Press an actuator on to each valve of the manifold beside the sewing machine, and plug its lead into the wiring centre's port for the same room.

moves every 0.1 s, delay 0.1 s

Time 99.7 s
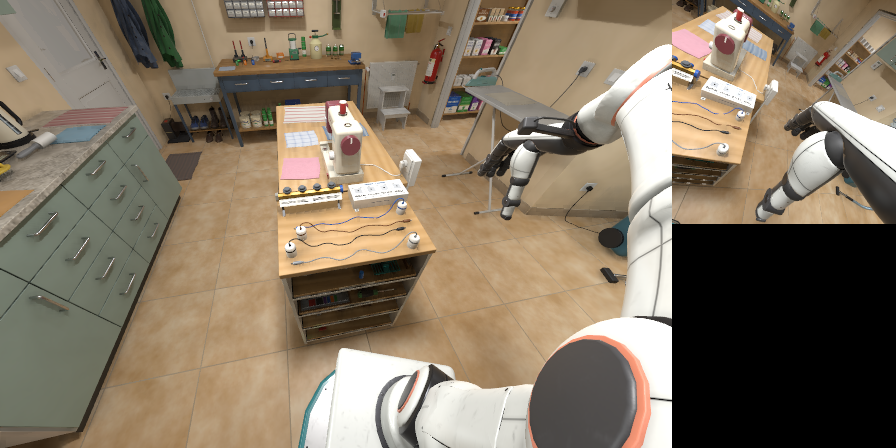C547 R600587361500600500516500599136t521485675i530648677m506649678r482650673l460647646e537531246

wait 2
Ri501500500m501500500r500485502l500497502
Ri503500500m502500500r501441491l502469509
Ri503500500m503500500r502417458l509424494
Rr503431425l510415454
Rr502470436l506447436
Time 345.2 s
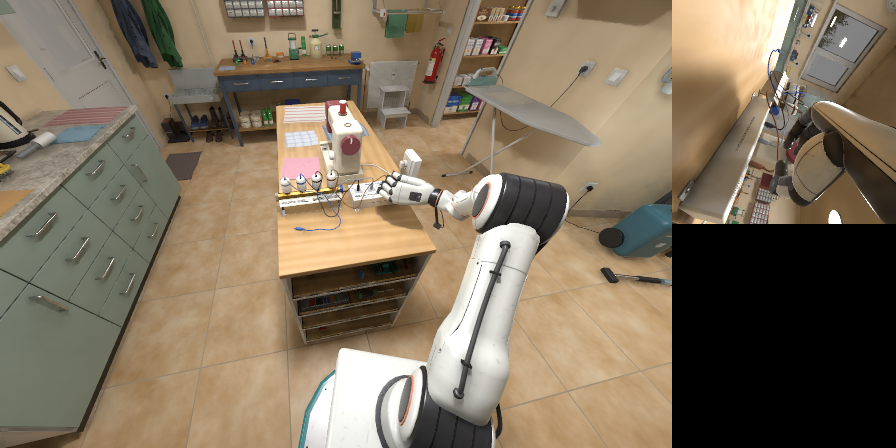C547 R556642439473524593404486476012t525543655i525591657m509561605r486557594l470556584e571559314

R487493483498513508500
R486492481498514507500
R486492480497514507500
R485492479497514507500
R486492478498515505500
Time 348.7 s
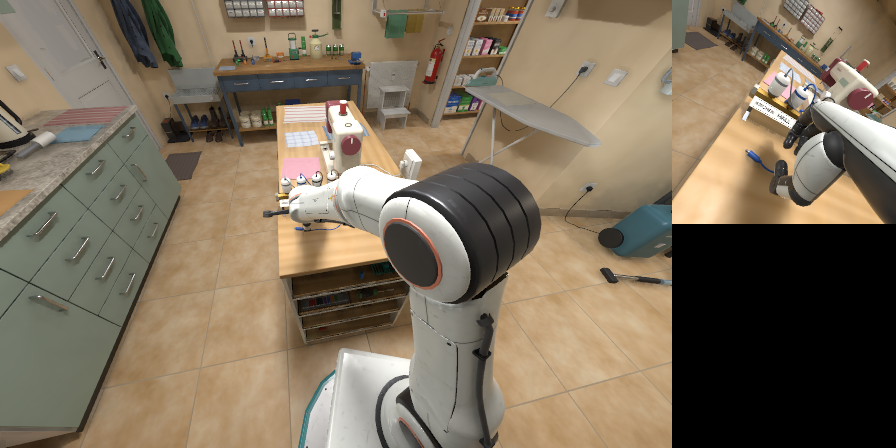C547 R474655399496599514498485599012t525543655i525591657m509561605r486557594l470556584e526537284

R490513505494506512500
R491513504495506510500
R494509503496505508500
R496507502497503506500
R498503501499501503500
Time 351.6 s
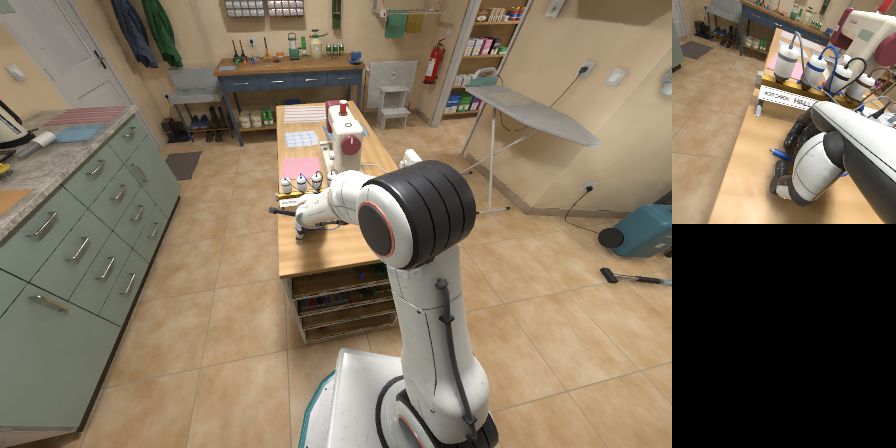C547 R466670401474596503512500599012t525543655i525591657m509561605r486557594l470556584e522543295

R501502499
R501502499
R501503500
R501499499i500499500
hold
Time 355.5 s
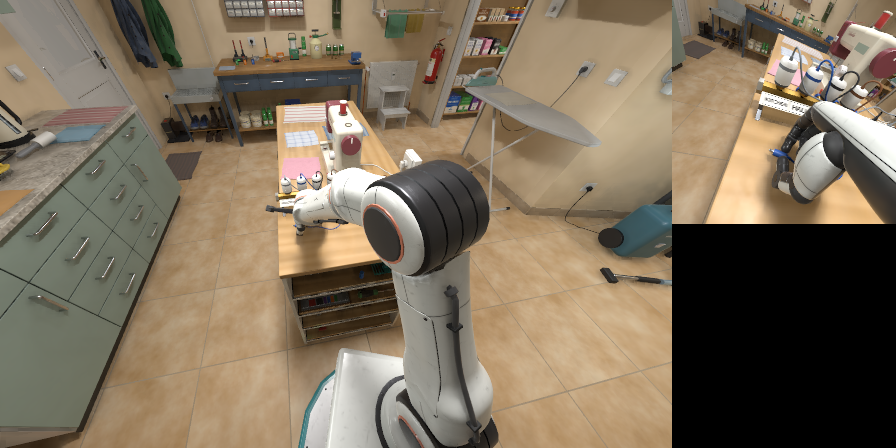C547 R467665400479598506507496600000t524550654i526579657m509563594r486559584l469558576e523541291

R506483494508492489500m500500501
R508483494508493488500
R510483495508493488500
R513485495508493488500
R515487496508494488500
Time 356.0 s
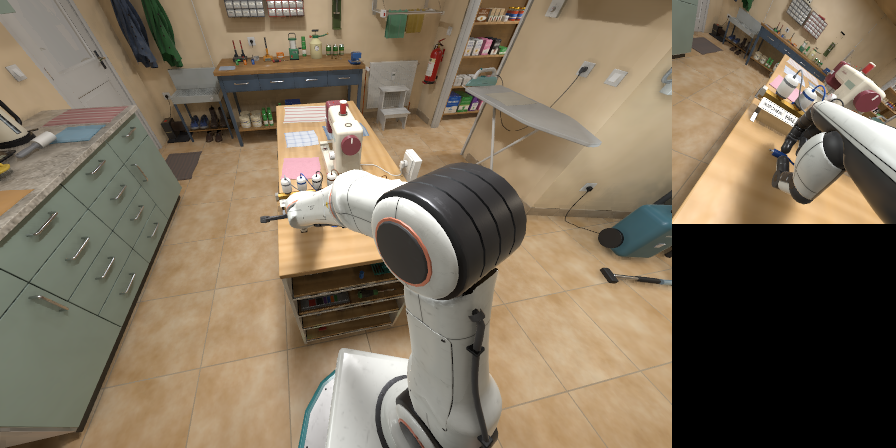C547 R471656398499598519491481598000t524551654i526579656m509562595r486559585l470557577e526537284

R517488497508494488500
R518487497508494488500t500503499i500497499r500500499
R518487497509494488500m500500499r500500498l500500499
R518488496509493488500
R518489496509493489500m500501498l500501499
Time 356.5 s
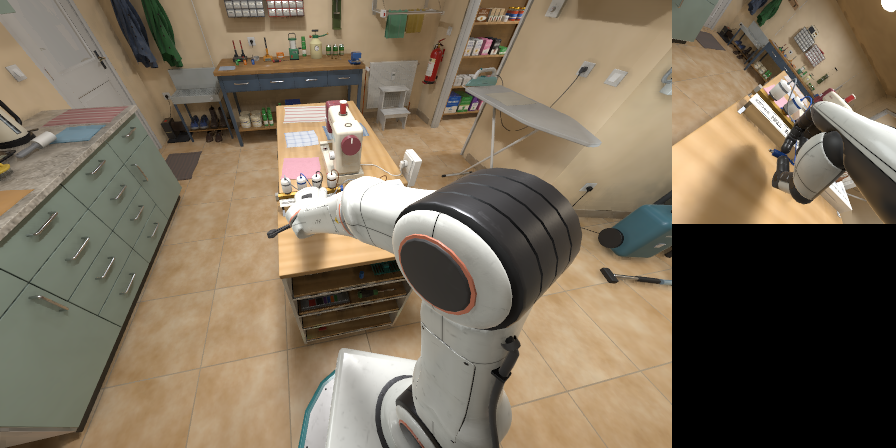C547 R480649398515593533476471593000t524551654i526579657m509562595r486559585l470557577e529535277

R519489496509494489500r499501499l500501499
R519490497509494489500i501497498
R519491499509493489500t501504499i501496498m500500498r500501498l501500499
R521494501509493489500m500500497r500501498l501501498
R523495503509494489500t501505498i501495498r500501497
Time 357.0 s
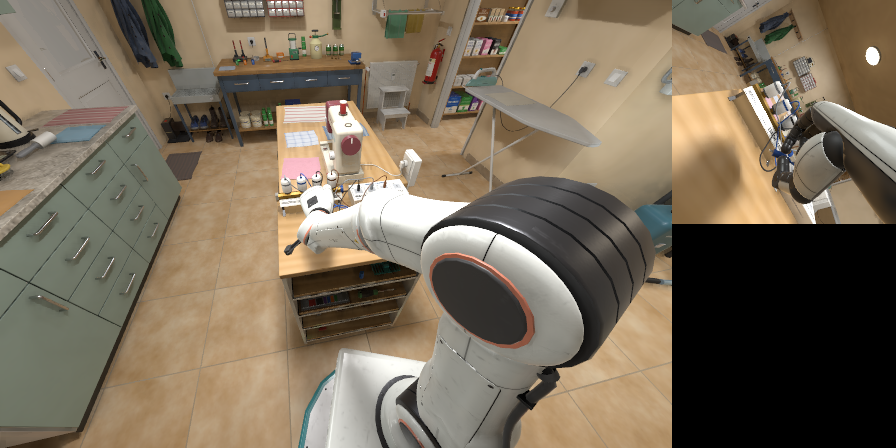C547 R490642397529581552457462582000t524551654i526579657m509563593r485560583l469558575e533533272

R525497506509494489500m500501498l500501498
R527498507509493489500t501506498
R530499508509492489500i500494497
R531497510509492489500
R532497511509492490500
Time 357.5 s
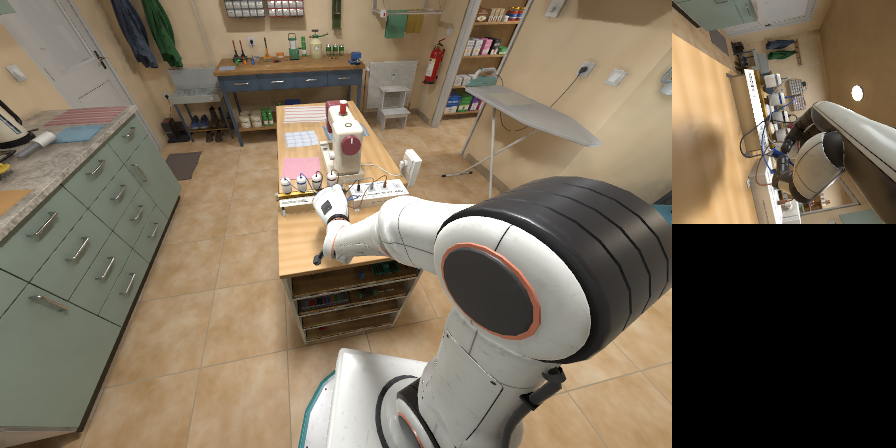C547 R503639401536563569439460568000t525551655i526578657m509564590r486561580l469560572e536532273

R534498511509491491500
R535498510508491492500
R535497510508491493500
R535497510507490494500
R535498512506490494500
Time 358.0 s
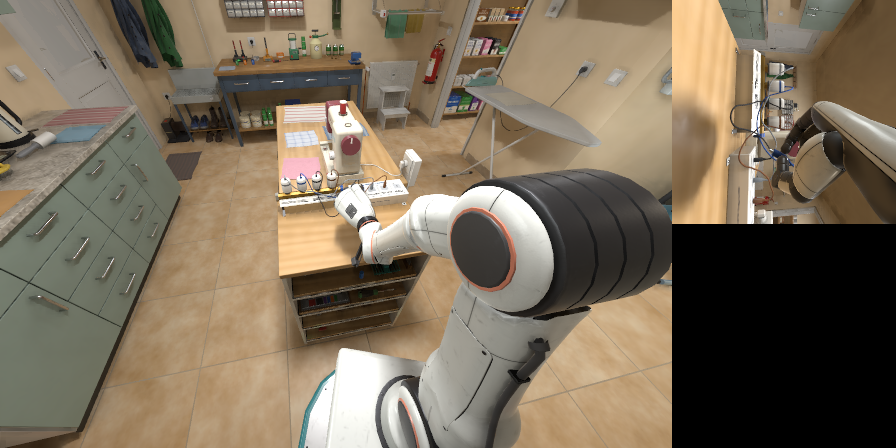C547 R522637408531543585420463548000t525551655i526578657m509564589r486561580l469560572e541534279

R535499516506488495500
R534501519505487495500
R532502520504487495500
R528502521504486495500
R525504520504486495500
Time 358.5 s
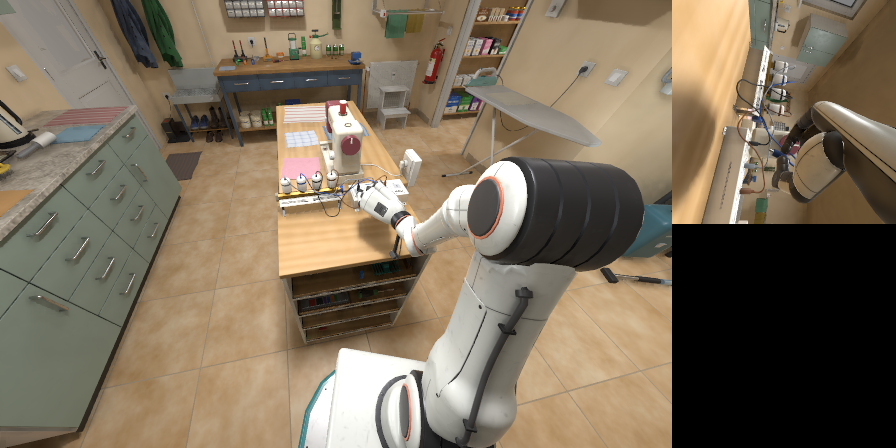C547 R539637418514532594408468524000t525551655i526578657m509564589r486561580l469560572e551538291

R523505519504486494500
R521504517503486493500
R520502516503486493500
R519502515503486492500
R517503513503487492500
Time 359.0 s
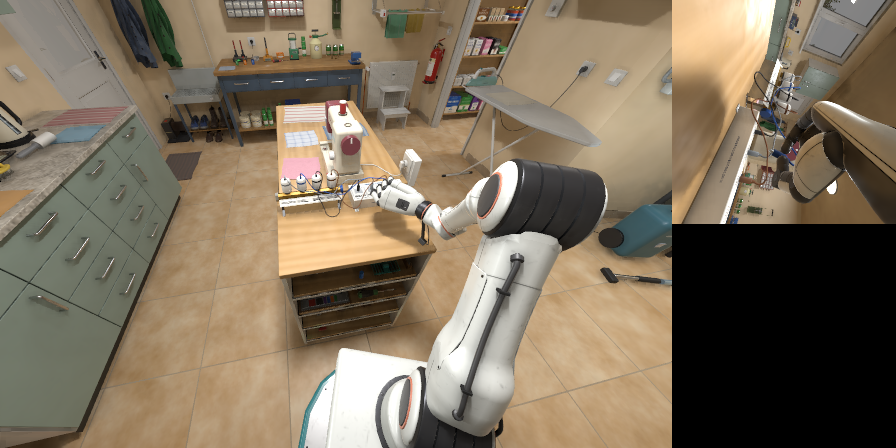C547 R550639428491525596402479496000t525551655i526578657m509564589r486561580l469560572e564548304

R516502512502489492500
R514500509502491493500
R510498507502493494500
R507499505501495496500
R503499502500498498500t500506497i501496498
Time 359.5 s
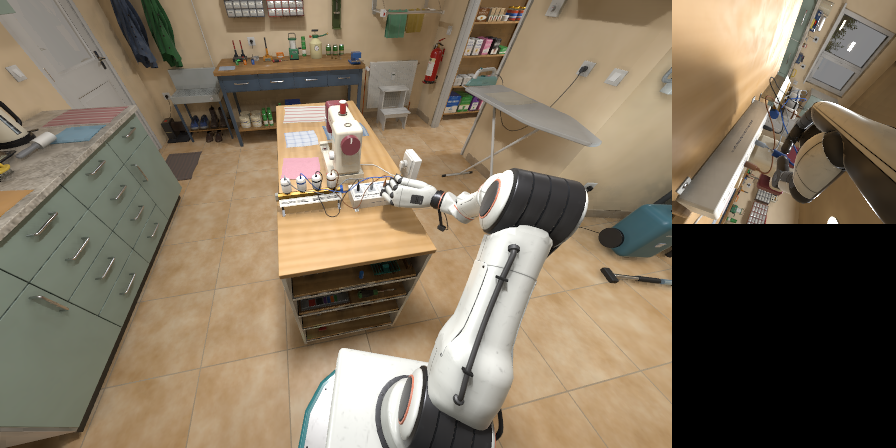C547 R557640434474523594403494475000t525551655i526578657m509564589r486561580l469560572e571556311

R501499500500500499500i501495498
Rt500504498i501497499
Rt500503498i500498499m500499502r500499502l501499502
Rm500499504r500499503l501498503
Rm500499505r500499504l501498504
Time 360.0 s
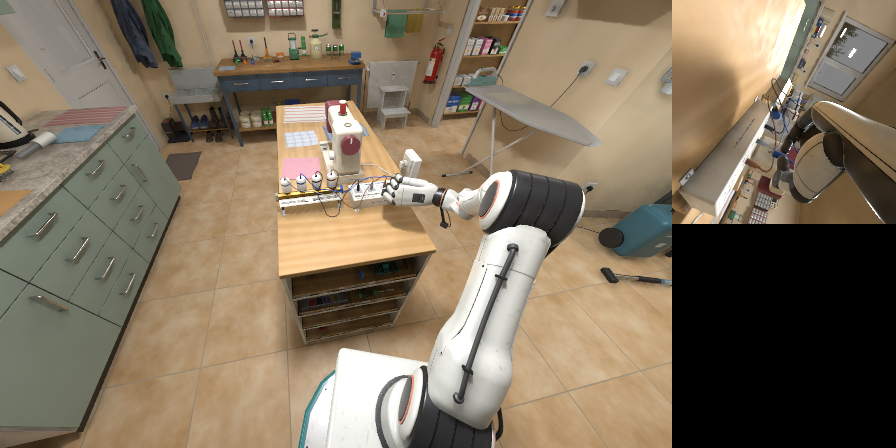C547 R557640435473523593404496473000t524551655i526578657m509564590r486560580l469559573e572557312

R499499499
hold
R499499499
Rm500500502r500499501
hold
hold
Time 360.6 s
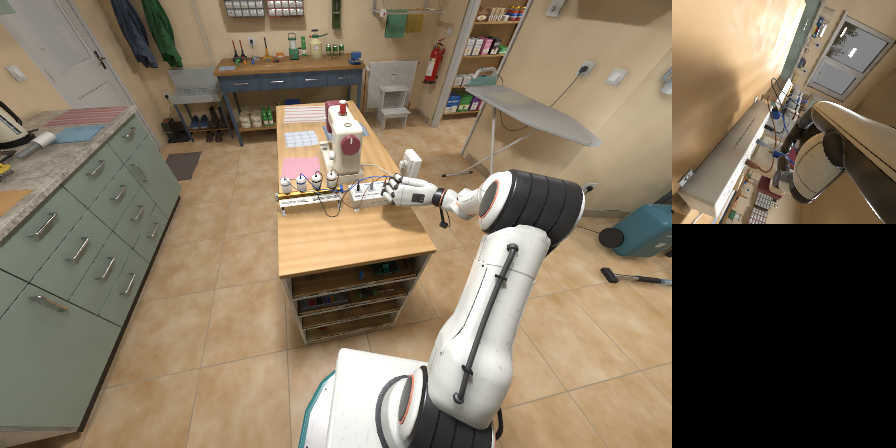C547 R557640435473523593404496473000t524551654i526579657m509563596r486559585l470557577e572557312

R502500501
R503501504
R504502507
R505502510
R507502513
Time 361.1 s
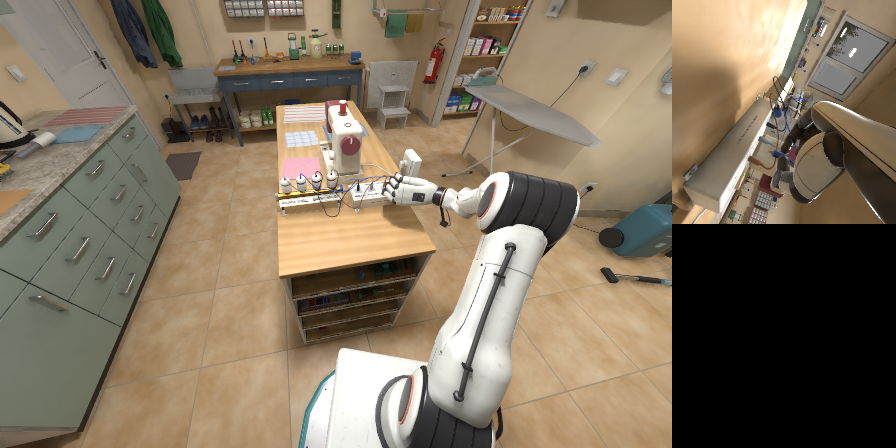C547 R558641437473523593404496473000t524551654i526579657m509563596r486558585l470557577e572559313

R509502514
R508503514500499500500t501503499i501497498l500500501
R508503515
R507503516501500500500
R507503515l501500500
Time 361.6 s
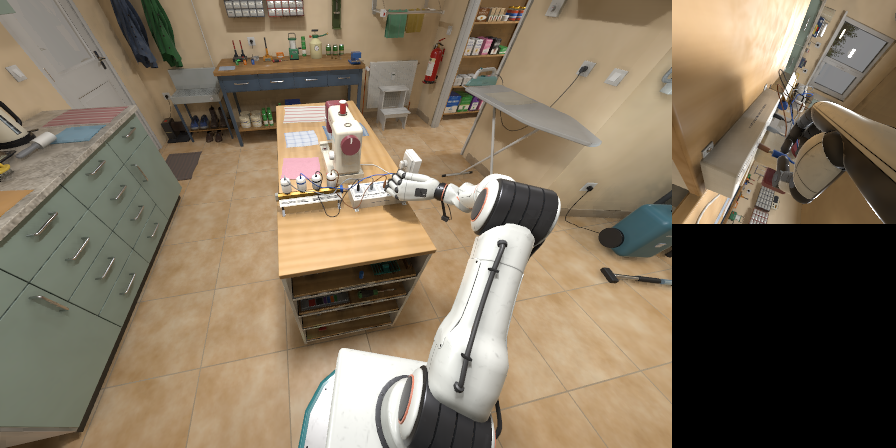C547 R563643446472524593404495472000t524551654i526579657m509563596r486558585l469557577e575566318

R507504514
R508504514i500497499m500500499
R507504513
R506504510
R505504507
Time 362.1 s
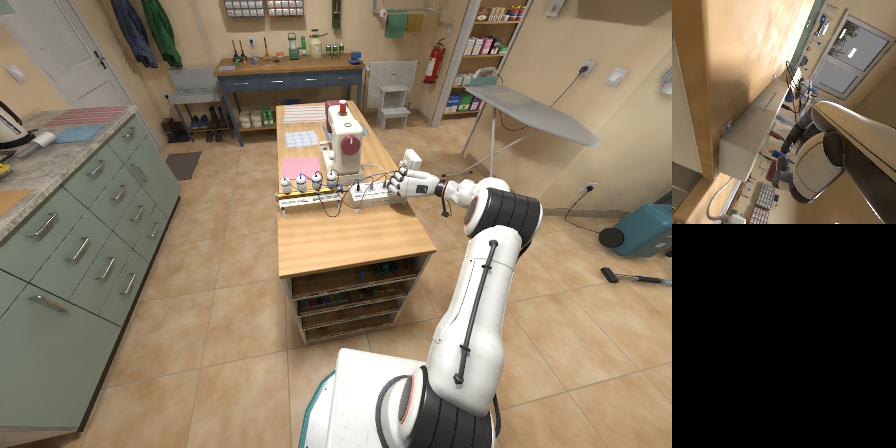C547 R566645453472523593404496472000t524551655i526579657m509563596r486558585l470557577e578575323

R504502505
Rm500500501
hold
R500499499
hold
hold
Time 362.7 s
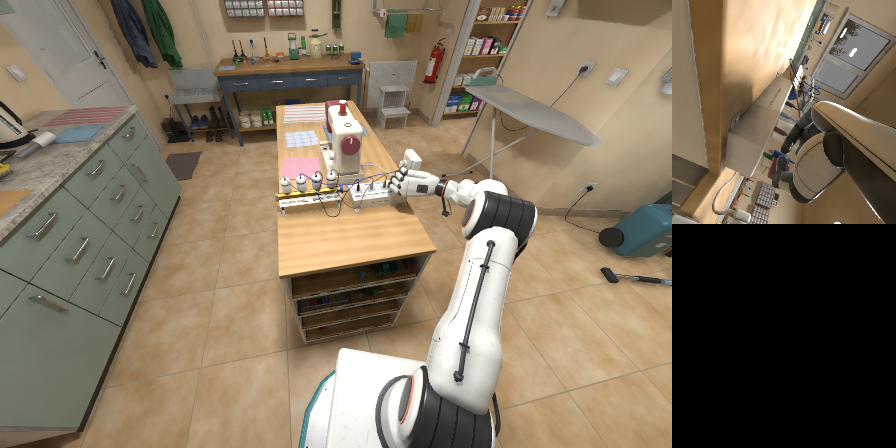C547 R568647456472523593404496472000t524551655i526579657m510563596r486558585l470557577e578578325

R501501499
R502503499
R503504499
R502502498
R500501498
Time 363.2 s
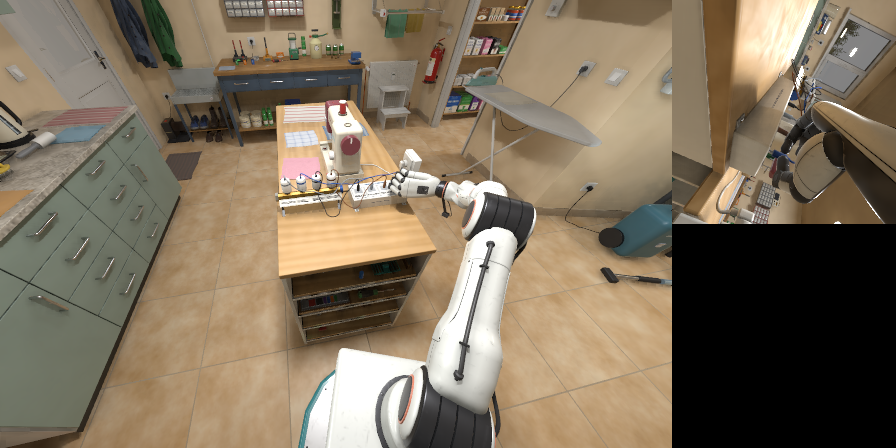C547 R569649456472523593404496472000t524551655i526579657m510563596r486558585l470557577e579579325

hold
R499500500
hold
R499500499
R500500499
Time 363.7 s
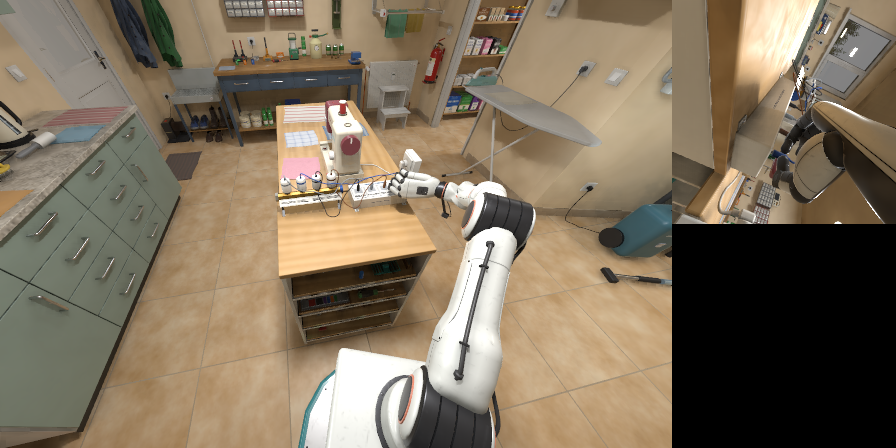C547 R568649456472523593404496472000t524551655i526579657m510563596r486558585l470557577e579579326

R500500499
R500501499
hold
Ri501496498m500500499
R500498499t501504499m500500498r500501498l500500499
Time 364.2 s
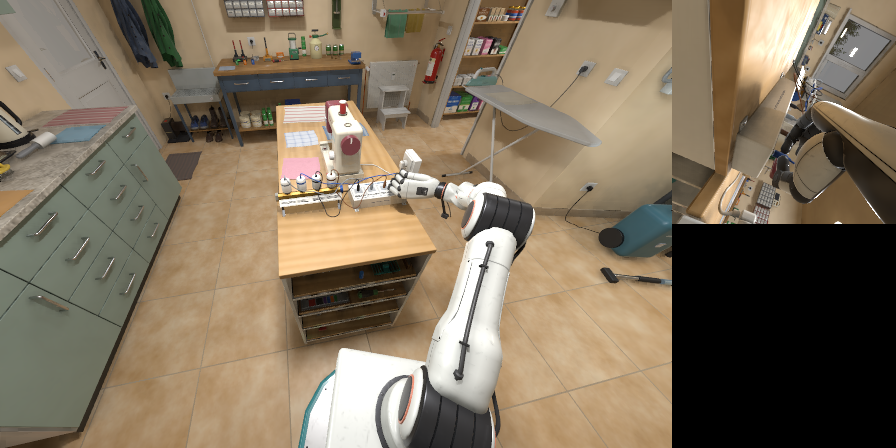C547 R568650456472523593404496472000t524551655i526579657m510563596r486558585l470557577e579580326

Rm500500497r500501497l500501498
Rt501504498l500501498
Rm500500498r499501498l500501498
hold
hold
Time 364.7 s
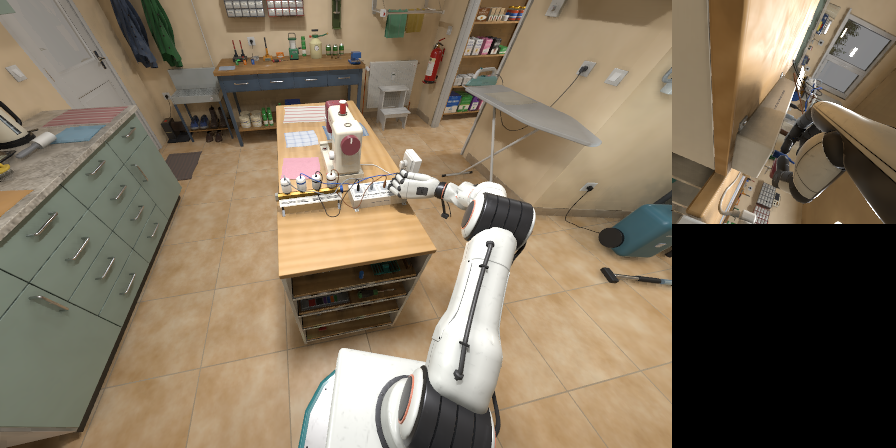C547 R568650456472523593404496472000t524551655i526579657m510563593r486560582l469558575e579579326

Rt501506498i501494497l501500500
R501499498t501509496i501491495
Ri502490495m500501498r500501499l501500499
Rt502510495r500501498
R500500499m500501498l500501498
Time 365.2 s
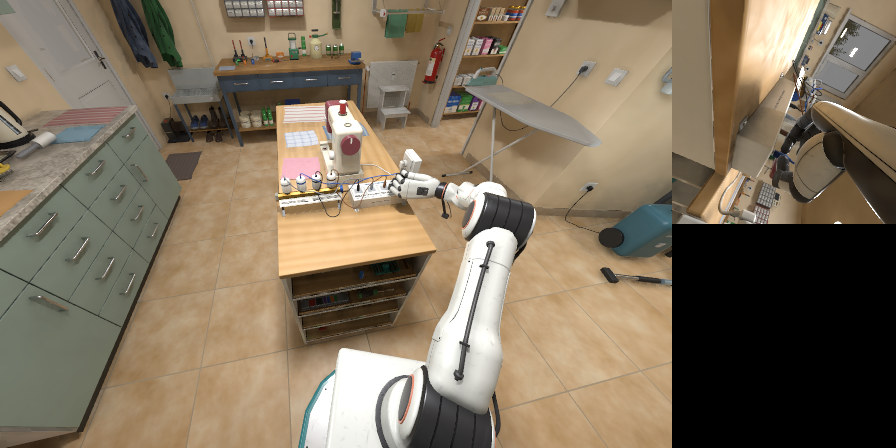C547 R568650455472523593404496472000t525551655i526578657m510563591r485560582l469559574e579579325

R500501499t502511495i502489494r500501498
R500503499t502513494i502487493
R500503499t502515492i502485491m500500499
R500503499t502517491i502483490
R500503499t503519490i503481489
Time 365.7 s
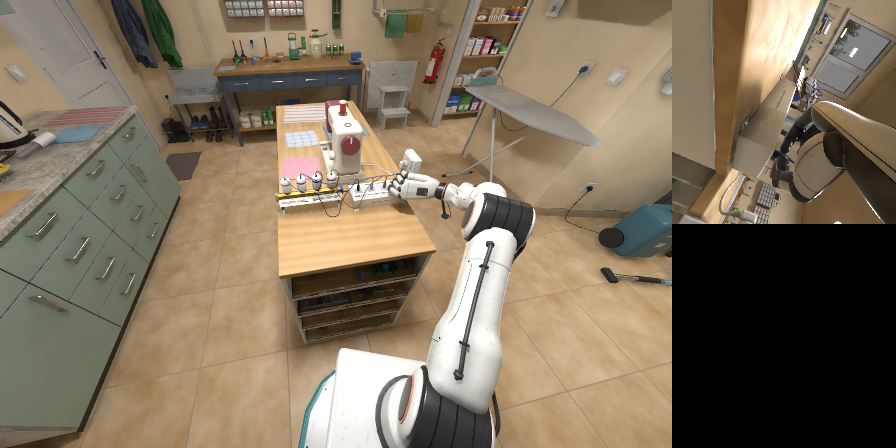C547 R568650456472523593404496472000t525552655i527578657m510564590r486561580l469560572e579580326

R499504499t504521489i504479487
R499504499
R500504499
hold
hold
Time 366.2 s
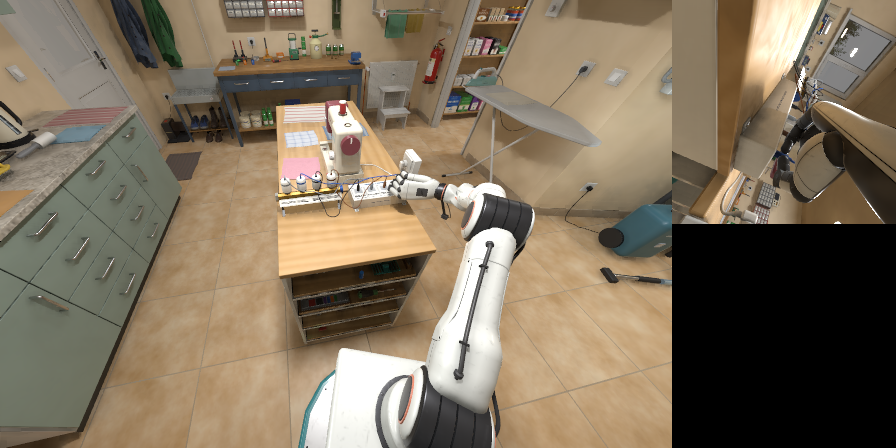C547 R569651456472523593404496472000t524552655i526578657m510564589r486561580l469560572e579580326

hold
R500504499
R500505499
R500506499
R499506498
R499507498
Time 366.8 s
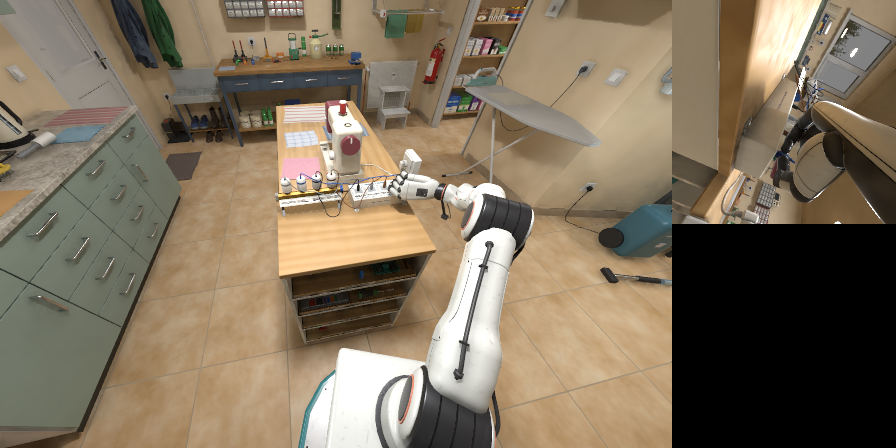C547 R569651456472523593404496472000t523552655i526578657m510564589r486561580l469560572e579581326

R500507499
R500507499
R500508499
hold
R500509498
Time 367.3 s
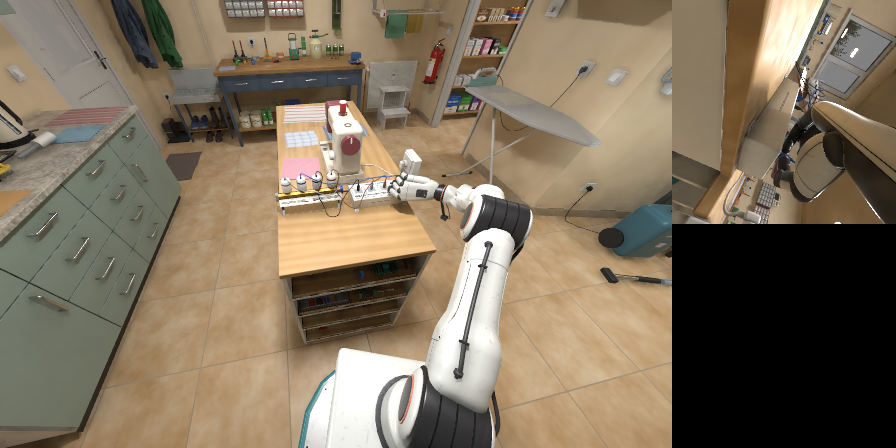C547 R569652456472522593404496472000t523553654i526578658m510564589r486561580l469560572e580581327

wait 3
R500507498
R500506498
R500504497
R500503497
R500501497
R500500498
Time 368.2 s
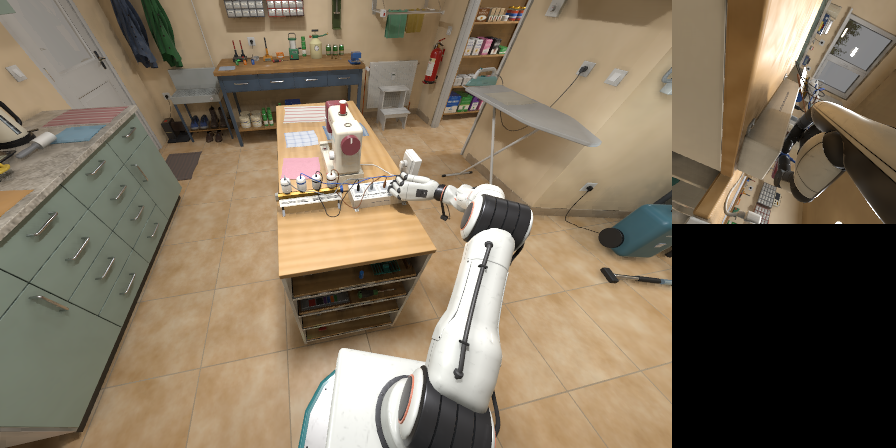C547 R569652456472523593404496473000t522553655i526578658m510564589r486561580l469560572e579581326

R500499498
R500498498
R500497498
Rt504518490i504481488
R501496498t503519490
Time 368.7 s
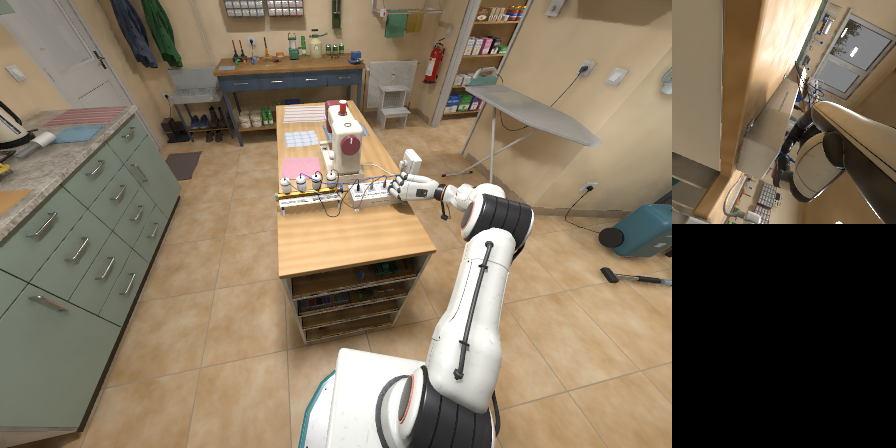C547 R569652456472523593404496472000t523553655i526578658m510564589r486561580l469560572e579581326

Rt503520489i504480487
hold
hold
hold
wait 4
R500499499
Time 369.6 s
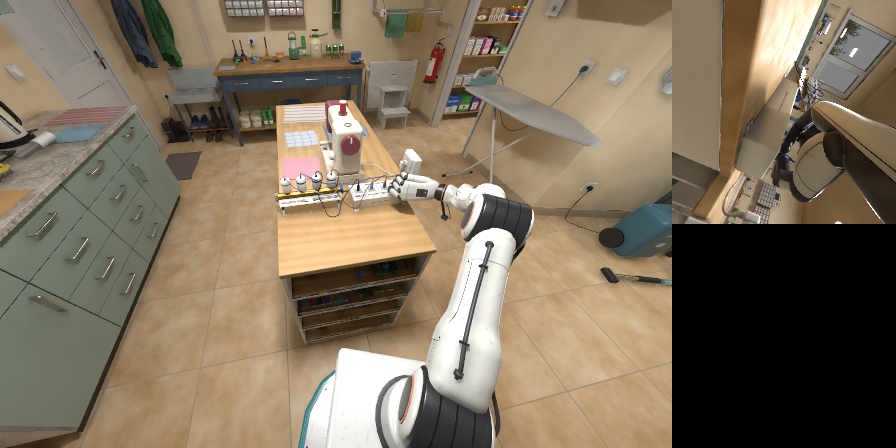C547 R569652455472523593404495472000t524553655i527578658m510564589r486561580l469560572e579581326

hold
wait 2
Rt501513494i501487493
Rt500502499i500498499
Rt501499500i501501500
Rt501498500i501502500
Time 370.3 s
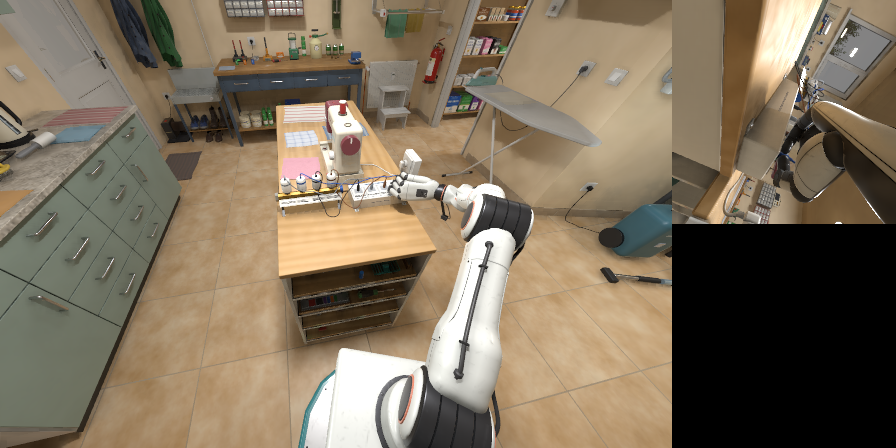C547 R569652456472523593404496472000t523552655i526578658m510564589r486561580l469560572e579581326

Rt500497500i500502500
Rt500497500i500502500
Rt500493500i499509499m500499505r500498503l501498503
Rt500492500i498512499m499499508r500496505l500498504
Rt500494500i498508499m499499508r500497509l501497508
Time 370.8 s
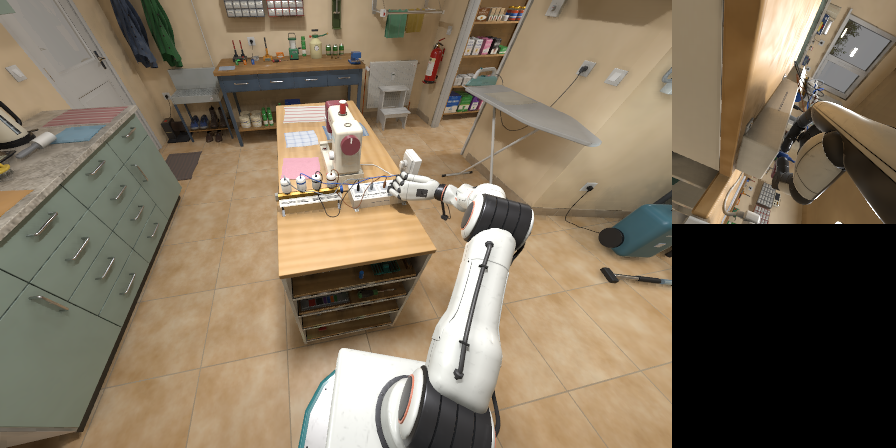C547 R569652456472523593404496472004t524548655i527583658m510564590r486560580l469559573e579581326

Rm499500509r500499506l500499505
Rm500499508r500500504l500500504
Rr500500503l500500502
Rr500500503l501500502
Rm500500501r500500503l501500502
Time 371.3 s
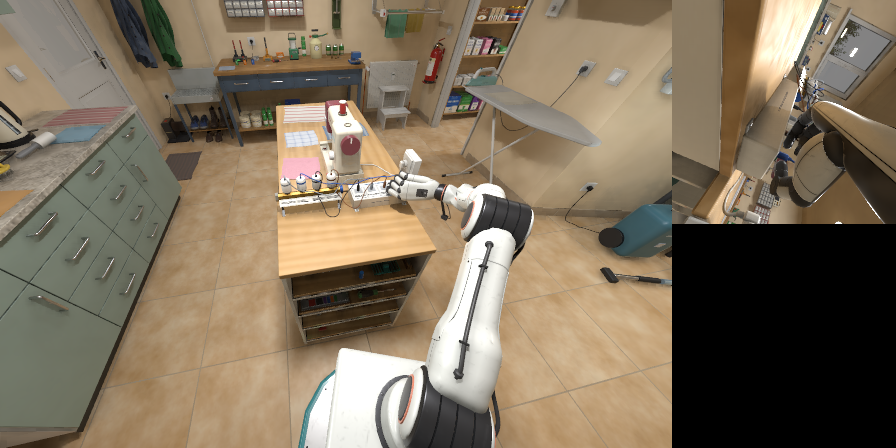C547 R569652456472523593404496472014t524542655i525591657m509562604r486557590l469557581e579581326

Rm500500501r500500503l501500502
Rl500499502
hold
R500497497l500499501
R502495491
R505491484
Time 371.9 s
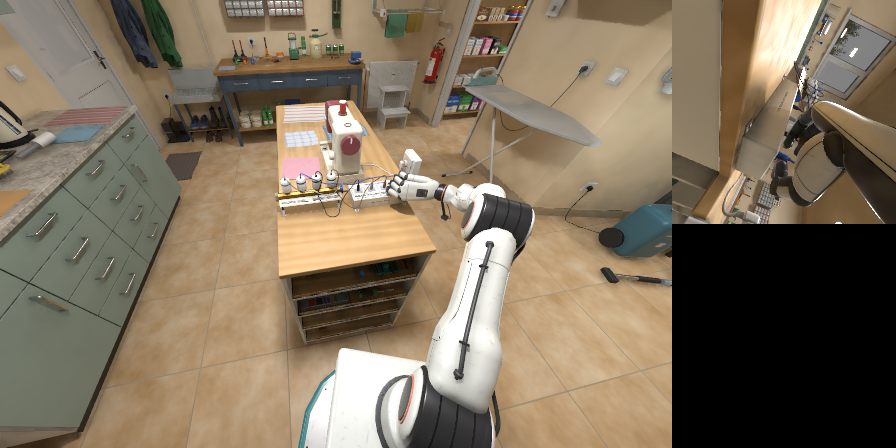C547 R569651455472523593404496472013t524542655i525591657m509561605r486557594l469555585e579580326

R506489476
R506488473
R507487472
R507488475
R506489481
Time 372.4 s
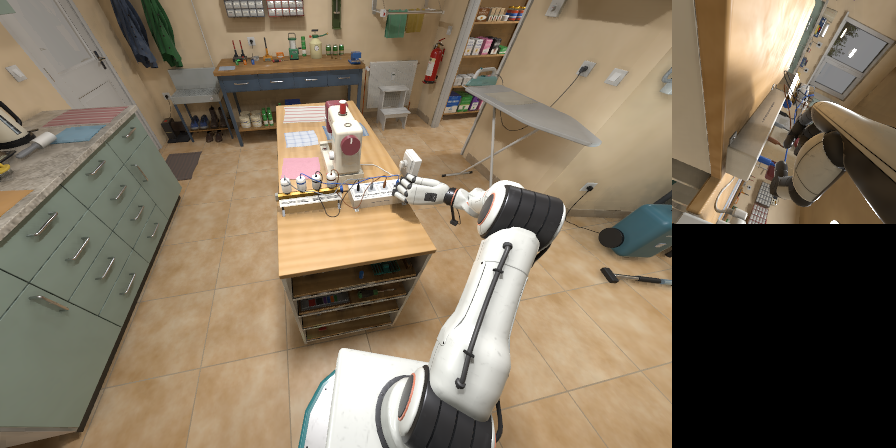C547 R572646442473523594404496473013t524542655i525591657m509561605r486557594l470555585e580570319

R504492488
R502496494
hold
R499499499
hold
R499498498499500500500t500496500i499504500
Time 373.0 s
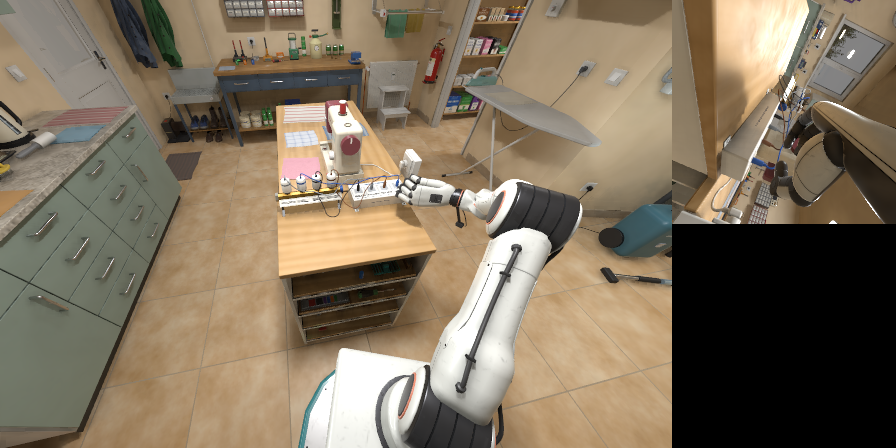C547 R574643438472523593404496472013t524542655i525591657m509561605r486557594l470555585e580566315

R500496496497501501500t499490500i498510500
R500494493495503502500t497486508i497514509
R500492490493505503500t496486516i497516519
R499490487491506504500t499484519i499515518
R499489485489507504500t502483513i501511509
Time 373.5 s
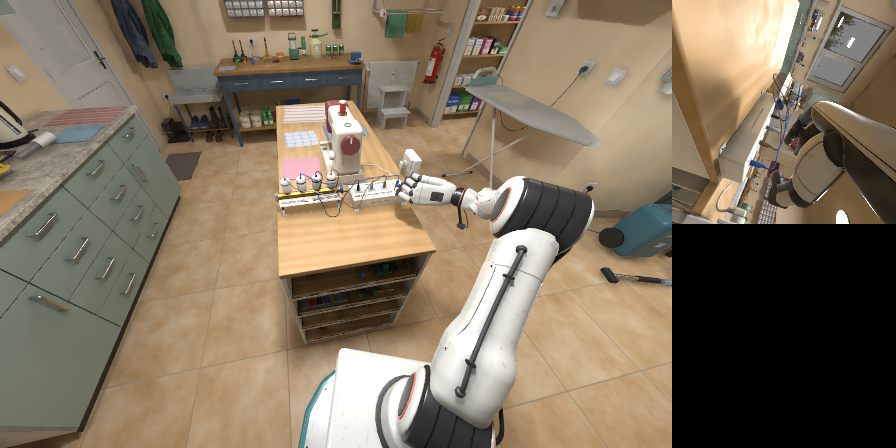C547 R574641435476530592403490479040t521525668i521611672m509561605r486557594l470555585e579561312

R499488483488508505500t501484505i500516503
R499487482488508505500t501483501i500518501
R499488481489508505500t499482500i500519500
R499488481489509505500t500482500i500517499
R498489481489509505500t499485498i500514498
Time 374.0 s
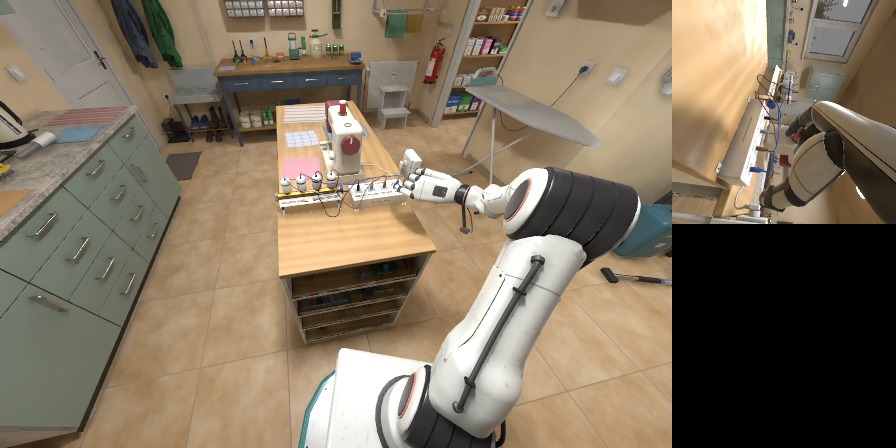C547 R574636425487548587403478497082t522496677i522638678m509561605r486557594l470555585e573550302

R495490482489509506500
R491491482489508506500t500496499
R488492482489508506500
R486493481489509506500
R485493480489509506500
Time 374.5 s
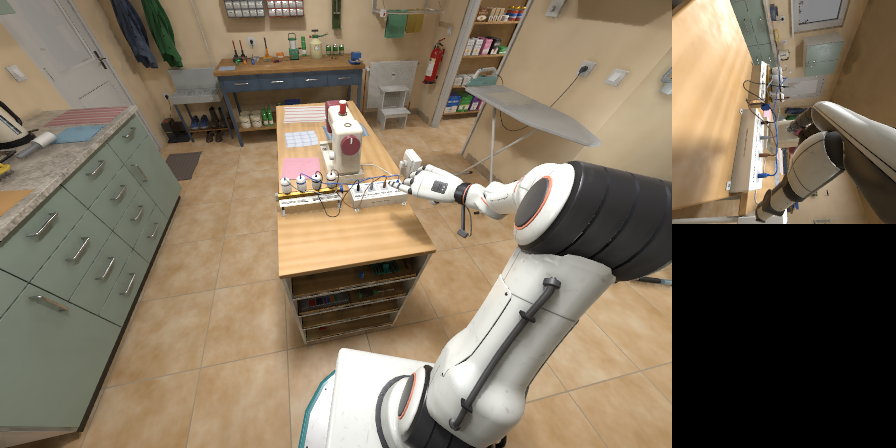C547 R571633416493563578406469517100t521484675i521648676m509561605r486557594l470555585e565541290

R485492479490509506500
R485492479490509506500
R484493479490509506500
R485493479491510506500
R486493478491510507500
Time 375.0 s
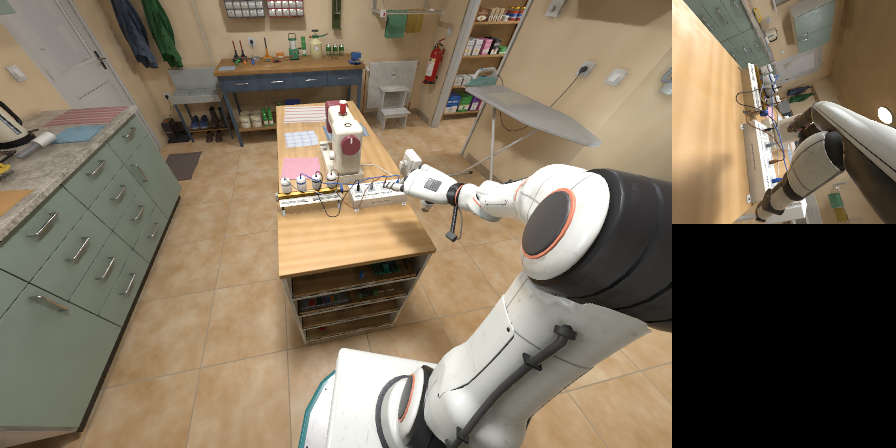C547 R563630404499577563417464542099t522484675i521648676m509561605r486557594l470555585e556534277

R484494477492510507500
R484494478492511506500
R484493478493511506500
R485492478493510507500
R486494479494510506500
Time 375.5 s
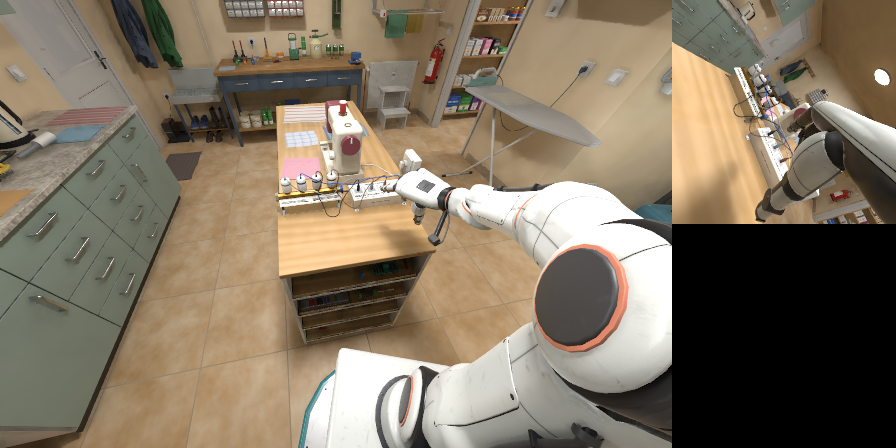C547 R554627392500586552433462563099t522484675i521648676m509561605r486557594l470555585e547530260

R488495482495509505500
R491496486497507504500
R494497491498504503500
hold
R500499499
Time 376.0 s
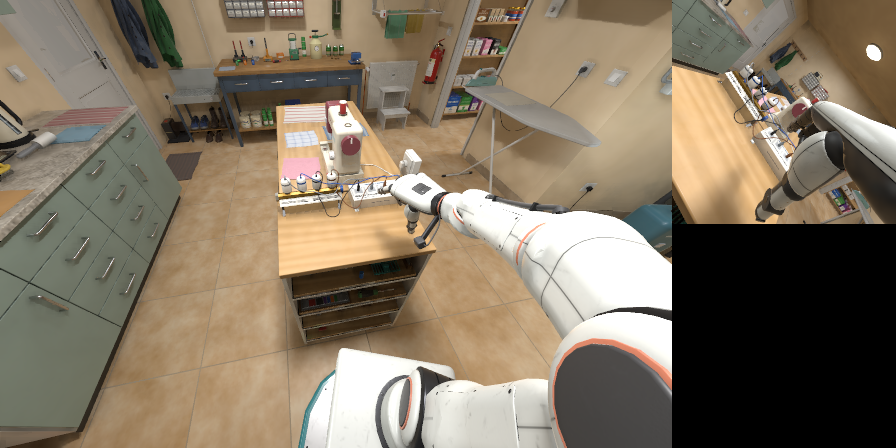C547 R549625384499589546445461574099t522484675i521648676m509561605r486557594l470555585e542530248

hold
hold
hold
hold
R500500500
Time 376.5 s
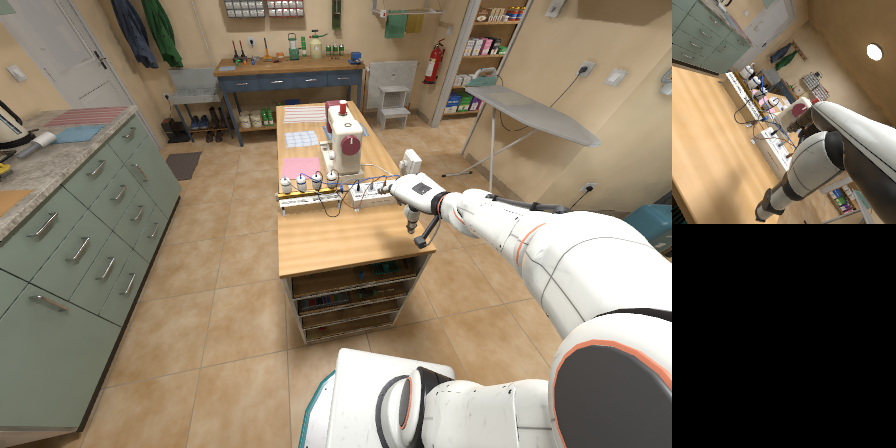C547 R549625384499589546445462574099t522484675i521648676m509561605r486557594l470555585e542530247

hold
hold
hold
hold
hold
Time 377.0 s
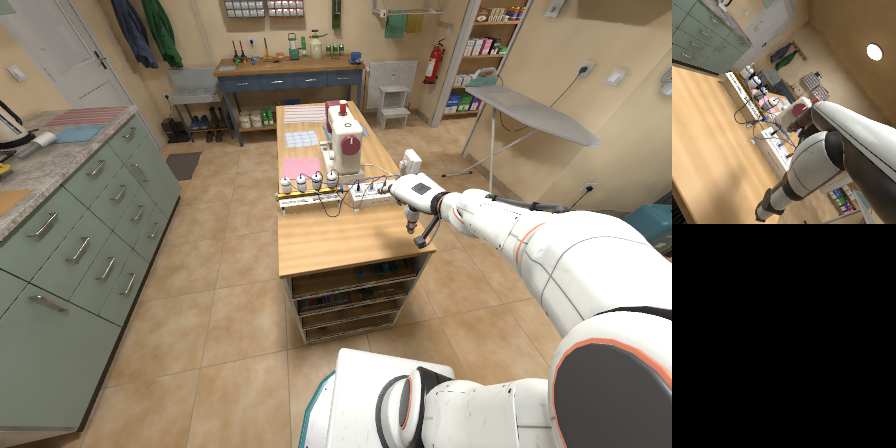C547 R549625384499589546445462574099t522484675i521648676m509561605r486557594l470555585e542530248

done
